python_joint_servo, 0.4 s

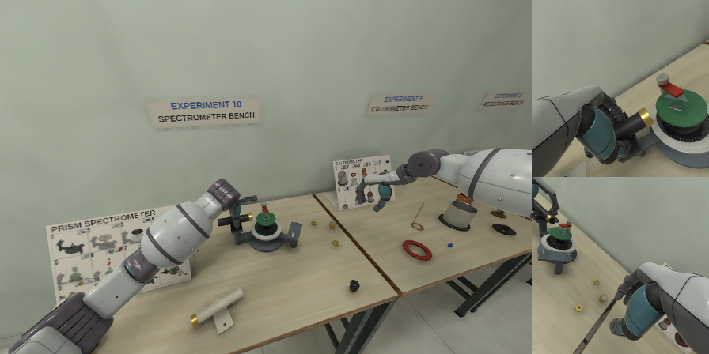R joints 120 80 -115 99 94 -47 -4, 660 -524 1110, -1 -1 -100, 94 34 -1, 41, tips 22 27 154, 34 88 155, 9 89 154. L joints 60 23 -51 99 23 -88 55, 760 29 1006, 1 -5 -100, -100 -9 -1, 42, tips 23 -31 151, 33 -94 155, 9 -94 154. Torso joints 550. Base. Head -9 29. Camera 144 -13 1557, 87 -13 -48, -15 -99 0
right.servo_j([2.093, 1.404, -2.007, 1.720, 1.644, -0.817, -0.065])
right.gripper.move(0.041)
right.move_thumb(0.022, 0.027, 0.154)
right.move_index(0.034, 0.088, 0.155)
right.move_middle(0.009, 0.089, 0.154)
left.servo_j([1.048, 0.410, -0.884, 1.724, 0.400, -1.544, 0.967])
left.gripper.move(0.042)
left.move_thumb(0.023, -0.031, 0.151)
left.move_index(0.033, -0.094, 0.155)
left.move_middle(0.009, -0.094, 0.154)
torso.move(0.550)
base.move(0.000, 0.000, 0.000)
head.move(-0.150, 0.503)

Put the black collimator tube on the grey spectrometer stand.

right.servo_j([2.096, 1.407, -2.005, 1.722, 1.644, -0.820, -0.065])
right.move_index(0.034, 0.089, 0.155)
left.servo_j([1.045, 0.411, -0.886, 1.731, 0.399, -1.546, 0.969])
left.gripper.move(0.074)
left.move_thumb(0.020, 0.001, 0.152)
left.move_index(0.033, -0.094, 0.154)
left.move_middle(0.009, -0.095, 0.154)
head.move(-0.152, 0.503)
